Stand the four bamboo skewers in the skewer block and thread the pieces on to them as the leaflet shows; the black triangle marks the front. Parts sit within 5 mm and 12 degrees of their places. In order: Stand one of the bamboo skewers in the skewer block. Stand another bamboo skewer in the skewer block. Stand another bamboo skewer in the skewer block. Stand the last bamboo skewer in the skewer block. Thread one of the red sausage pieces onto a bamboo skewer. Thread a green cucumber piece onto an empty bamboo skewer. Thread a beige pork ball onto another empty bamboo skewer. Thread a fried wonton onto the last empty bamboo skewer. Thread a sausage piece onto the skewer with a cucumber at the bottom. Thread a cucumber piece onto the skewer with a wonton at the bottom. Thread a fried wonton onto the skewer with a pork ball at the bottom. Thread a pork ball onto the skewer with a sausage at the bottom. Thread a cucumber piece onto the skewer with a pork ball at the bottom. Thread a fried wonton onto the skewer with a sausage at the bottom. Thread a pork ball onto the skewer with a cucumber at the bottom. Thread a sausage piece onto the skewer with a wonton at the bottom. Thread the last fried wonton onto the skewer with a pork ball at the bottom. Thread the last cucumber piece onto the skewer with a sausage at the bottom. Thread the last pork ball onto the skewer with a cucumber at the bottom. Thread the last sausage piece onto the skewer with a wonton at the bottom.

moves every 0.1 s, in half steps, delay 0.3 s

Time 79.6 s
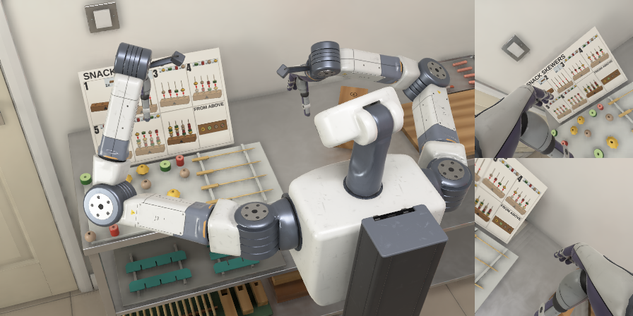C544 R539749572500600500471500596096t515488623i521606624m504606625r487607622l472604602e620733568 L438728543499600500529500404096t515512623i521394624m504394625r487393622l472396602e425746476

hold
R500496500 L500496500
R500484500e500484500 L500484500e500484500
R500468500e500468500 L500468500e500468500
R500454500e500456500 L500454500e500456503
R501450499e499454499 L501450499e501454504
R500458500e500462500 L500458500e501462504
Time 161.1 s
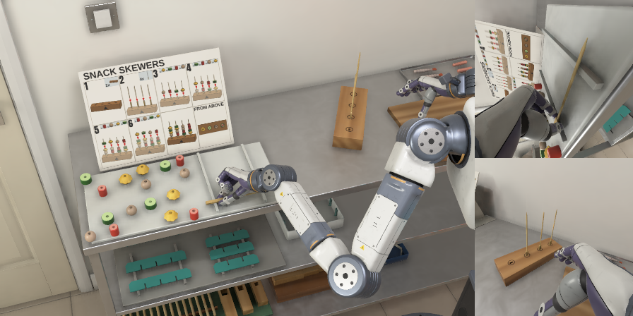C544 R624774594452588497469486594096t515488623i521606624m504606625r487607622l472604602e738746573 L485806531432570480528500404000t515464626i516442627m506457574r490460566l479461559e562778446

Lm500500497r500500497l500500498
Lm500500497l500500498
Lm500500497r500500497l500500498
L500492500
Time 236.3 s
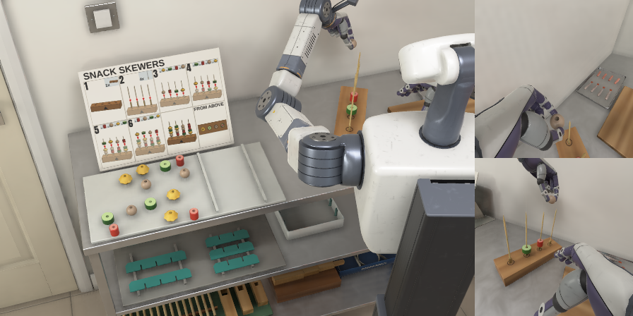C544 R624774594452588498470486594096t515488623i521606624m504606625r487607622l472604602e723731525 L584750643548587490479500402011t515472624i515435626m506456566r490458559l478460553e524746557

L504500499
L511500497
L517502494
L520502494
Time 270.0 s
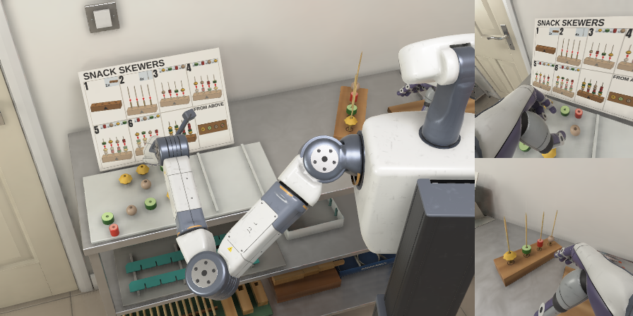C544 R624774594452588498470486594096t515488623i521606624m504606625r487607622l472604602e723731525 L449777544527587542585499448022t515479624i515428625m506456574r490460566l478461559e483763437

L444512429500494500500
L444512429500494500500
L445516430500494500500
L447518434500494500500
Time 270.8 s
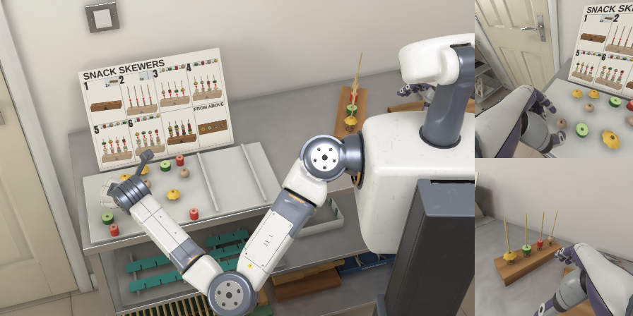C544 R624774594452588498470486594096t515488623i521606624m504606625r487607622l472604602e723731525 L424783513522586545590499456022t515479624i515428625m506456574r490460566l478461559e494765427

L467540468500496500500
L479538479
L486534486
L491526492
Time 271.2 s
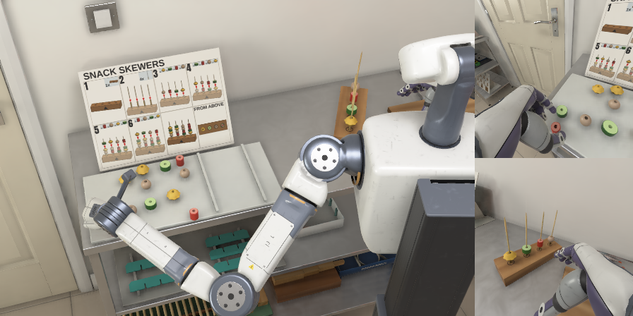C544 R624774594452588498470486594096t515488623i521606624m504606625r487607622l472604602e723731525 L415790503521587546592499460022t515479624i515428625m506456574r490460566l478461559e495766427

L494518494
L497510497
hold
hold
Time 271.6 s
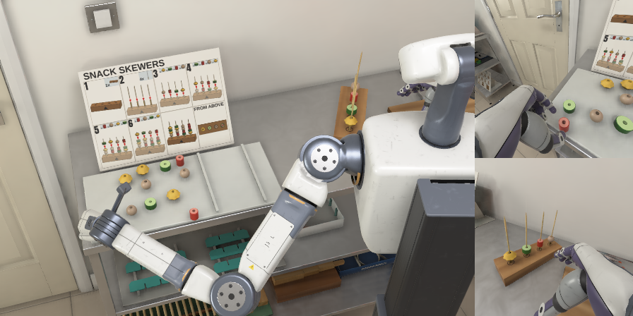C544 R624774594452588498470486594096t515488623i521606624m504606625r487607622l472604602e723731525 L412797500520587546592500460022t515479624i515428625m506456574r490460566l478461559e496767428

hold
L501502501
L500506503
L500512506
L500516508
L502518510
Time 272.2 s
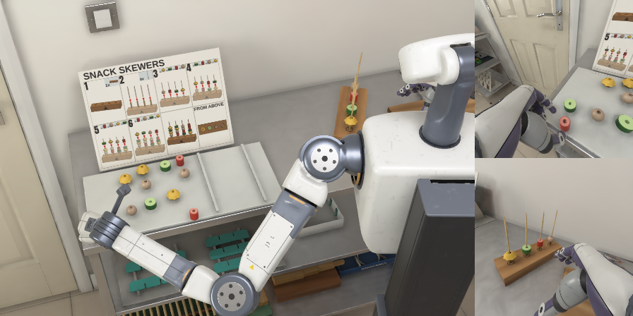C544 R624774594452588498470486594096t515488623i521606624m504606625r487607622l472604602e723731525 L412798500520587546592500461022t515479624i515428625m506456574r490460566l478461559e496768428

L503518511
L504518510
L504518507
L503514506
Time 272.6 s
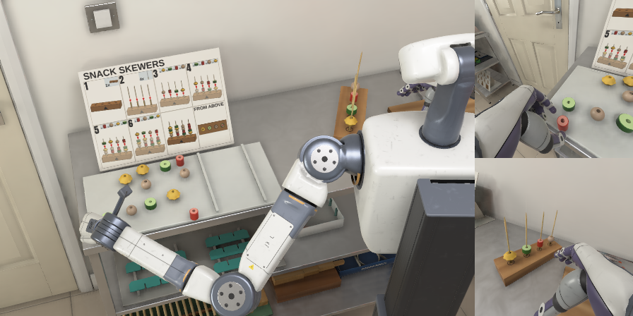C544 R624774594452588498470486594096t515488623i521606624m504606625r487607622l472604602e723731525 L412801501520587546592500461022t515479624i515428625m506456574r490460566l478461559e496769429

L501508504
hold
hold
hold
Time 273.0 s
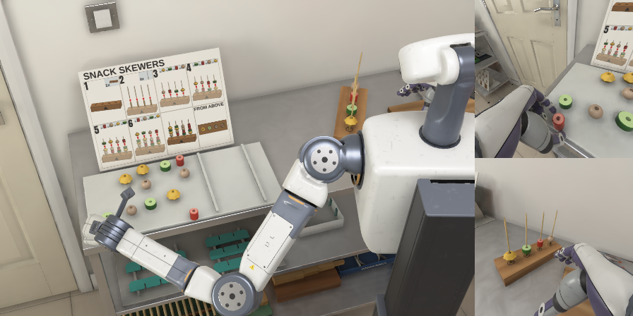C544 R624774594452588498470486594096t515488623i521606624m504606625r487607622l472604602e723731525 L413804503520587546592500461022t515479624i515428625m506456574r490460566l478461559e497771431

L500500500t500495500i500505500
hold
Li500505500
Lt500496500i500505500
Li500505500
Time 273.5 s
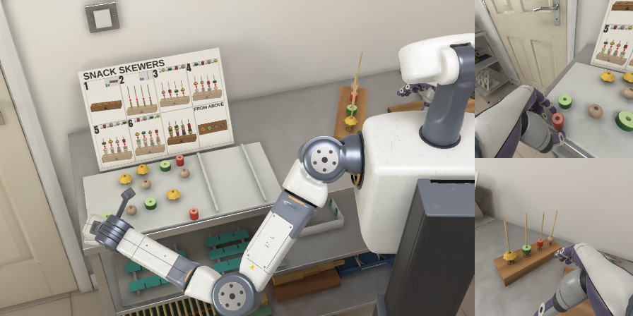C544 R624774594452588498470486594096t515488623i521606624m504606625r487607622l472604602e723731525 L413805503520587546592500461019t515477624i515430625m507456574r490460566l478461559e497771431

Lt500497500i500505500
Lt500496500i500505500
Lt499500500i500501500
Lt500496499i500505498m500500499r500500499
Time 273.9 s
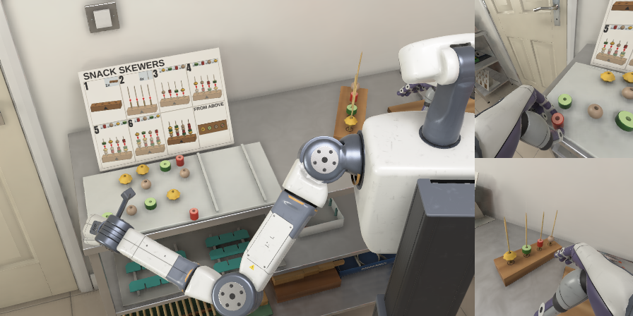C544 R624774594452588498470486594096t515488623i521606624m504606625r487607622l472604602e723731525 L413805503520587546592500461011t515472624i515436626m507456574r490460566l478461559e497771431

Lt501493498i501507497m500500497r500500497l501500497
Li501507498
Lt501492498m500500497r500500497
Li501507499m500500497r500500497l501500498
Lm500500497l500500498
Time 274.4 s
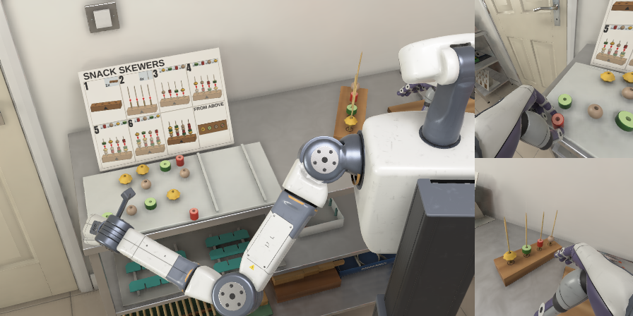C544 R624774594452588498470486594096t515488623i521606624m504606625r487607622l472604602e723731525 L413805503520587546592500461010t515472624i515438625m507456573r490460565l479461559e497771431

Lm500500497r500500497l500500498
L500494500
L500484500m500500497r500499498l500499498
L500470500
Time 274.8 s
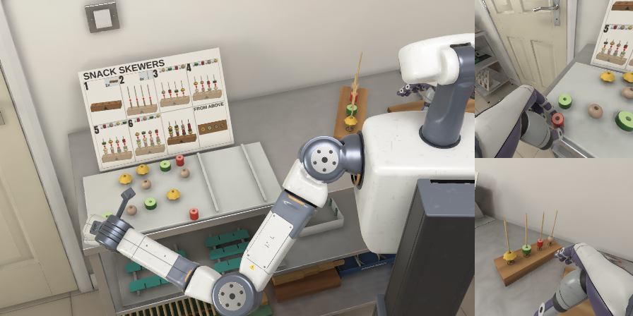C544 R624774594452588498470486594096t515488623i521606624m504606625r487607622l472604602e723731525 L413805503520587546592500461009t515471624i515438626m507456570r490460561l479461555e497771431

L501460501
L506458506m500499498r500499499l500499499
L511460514
L523464531500502500500
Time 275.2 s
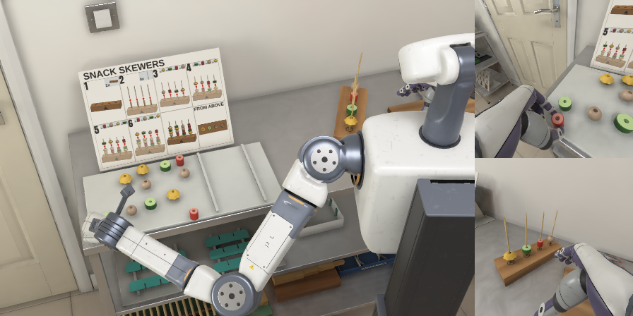C544 R624774594452588498470486594096t515488623i521606624m504606625r487607622l472604602e723731525 L412801503520587546592500461009t515471624i515438626m507456566r490460559l479460553e496770430

L533464552500506500500t500493499r499499499
L545466569500508500500
L555470579500508500500
L559474583500508500500
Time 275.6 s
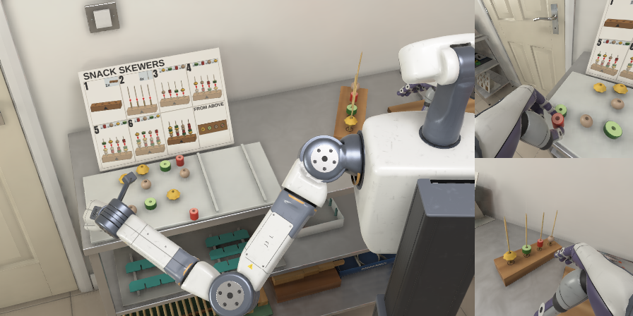C544 R624774594452588498470486594096t515488623i521606624m504606625r487607622l472604602e723731525 L415793507520587546592500460010t515471624i515438626m507455565r490459558l478459552e495768429

L563476584501508499500
L565480580501508499500
L565486574500508500500
L563486570500510500500e479498521
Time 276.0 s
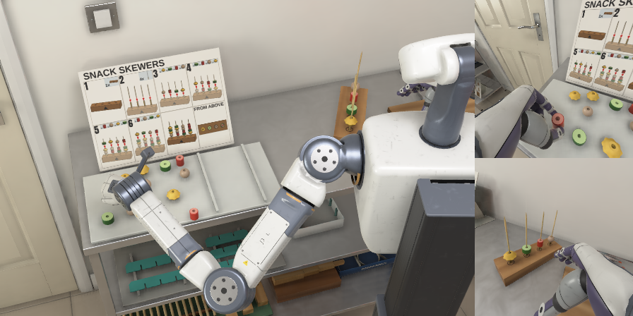C544 R624774594452588498470486594096t515488623i521606624m504606625r487607622l472604602e723731525 L427786523522587544589500455010t515471625i515438626m507455564r490458558l478459552e492768432

L562488563500510500500
L560488561500510500500
L563490561501508499500
L564492563501508499500
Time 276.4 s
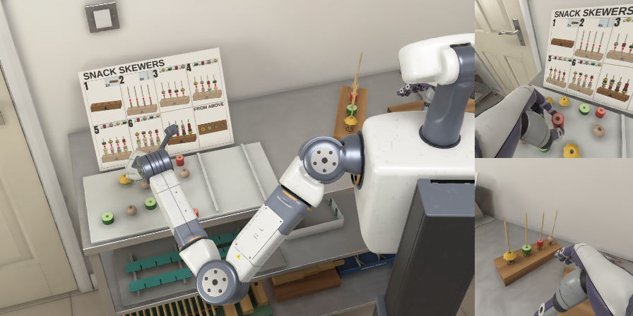C544 R624774594452588498470486594096t515488623i521606624m504606625r487607622l472604602e723731525 L441782540525587543586500450010t515471625i515438626m507455564r490458558l478459552e488768437

L567492563500510500500
L567492563500510500500
L570492563500510500500e469490546
L570492560500512500500
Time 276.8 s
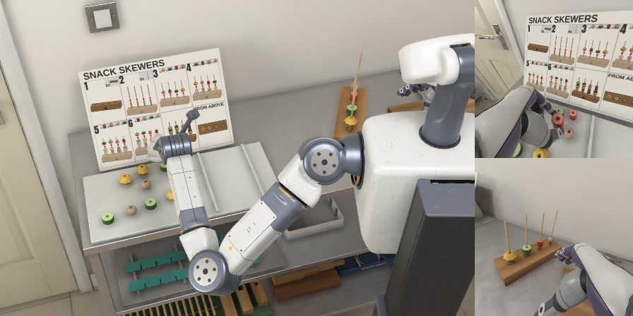C544 R624774594452588498470486594096t515488623i521606624m504606625r487607622l472604602e723731525 L454780553528587541583500444010t515471625i515438626m507455564r490458558l478459552e484769444

L570494557500512500500
L571492556500512500500
L574490553500512500500
L574490550501514499500
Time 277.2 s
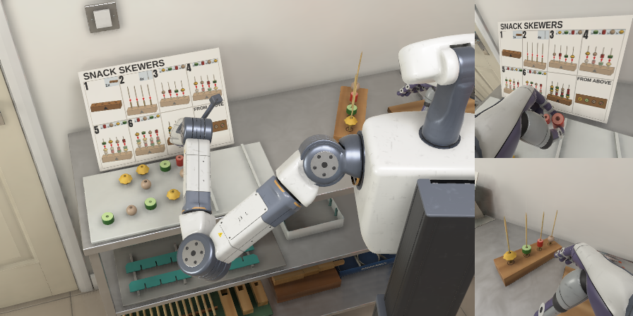C544 R624774594452588498470486594096t515488623i521606624m504606625r487607622l472604602e723731525 L470779566531587539578500438010t515471625i515438626m507455564r490458558l478459552e477767453

L577488547501514499500e474474558
L578486546500514500500
L578486540500516500500
L577486536500518500500
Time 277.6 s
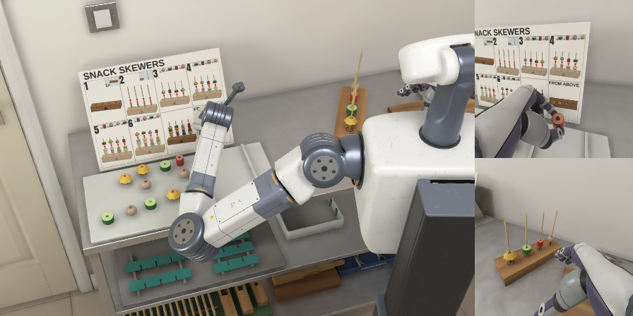C544 R624774594452588498470486594096t515488623i521606624m504606625r487607622l472604602e723731525 L486777578534587536572500431010t515471625i515438626m507455564r490458558l478459552e472764466

L577484533501520499500
L575480534501522499500
L575474534500526500500
L575468534500530500500
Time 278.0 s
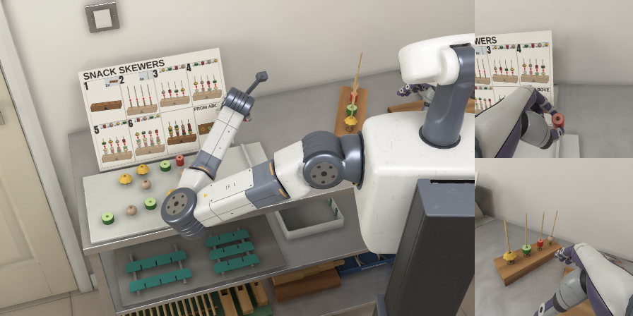C544 R624774594452588498470486594096t515488623i521606624m504606625r487607622l472604602e723731525 L503774587538587531563500423010t515471625i515438626m507455564r490458558l478459552e467758479

L578464532501532499500
L580462530501534499500
L578460532500536500500
L577462533500536500500
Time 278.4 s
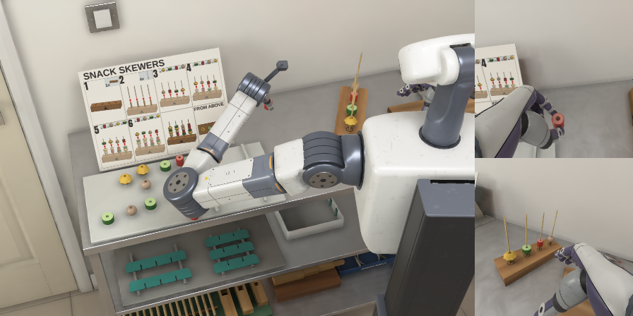C544 R624774594452588498470486594096t515488623i521606624m504606625r487607622l472604602e723731525 L520769594543587524547500412010t515471625i515438626m507455564r490458558l478459552e468757494

L577464533500534500500
L578468532501534499500
L581470529501532499500
L581476529500528500500
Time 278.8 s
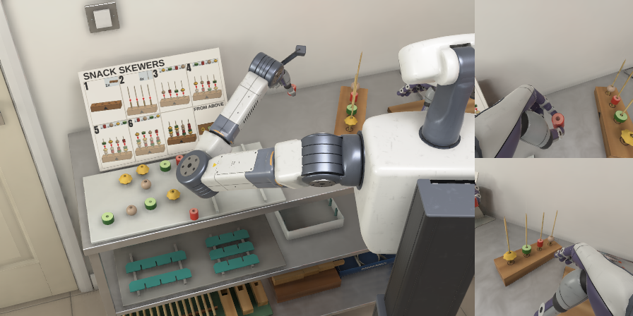C544 R624774594452588498470486594096t515488623i521606624m504606625r487607622l472604602e723731525 L537760600548587511523500403010t515471625i515438626m507455564r490458558l478459552e475759512

L581480529500526500500
L580484530501522499500
L575488529501518499500
L565490525500516500500
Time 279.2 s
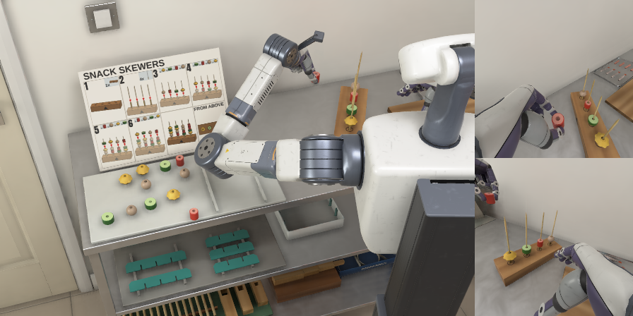C544 R624774594452588498470486594096t515488623i521606624m504606625r487607622l472604602e723731525 L554754607549587500499500400010t515471625i515438626m507455564r490458558l478459552e486759528

L554492519500512500500
L543494514500508500500
L530496510500506500500
L517498505
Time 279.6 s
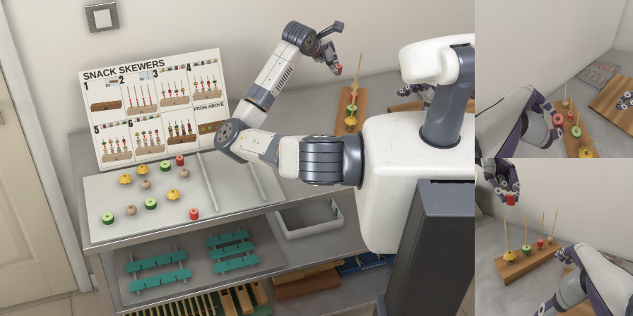C544 R624774594452588498470486594096t515488623i521606624m504606625r487607622l472604602e723731525 L571751612549587492484500401010t515471625i515438626m507455564r490458558l478459552e497757540

hold
L500500500501500499500
hold
hold
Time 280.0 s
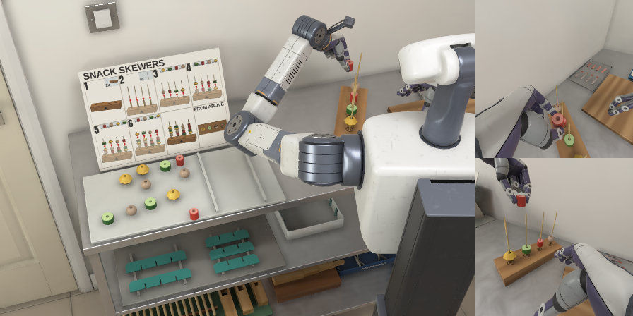C544 R624774594452588498470486594096t515488623i521606624m504606625r487607622l472604602e723731525 L578750615548587489479500402010t515471625i515438626m507455564r490458558l478459552e503756544

hold
L507500498
L511498497
L517498497
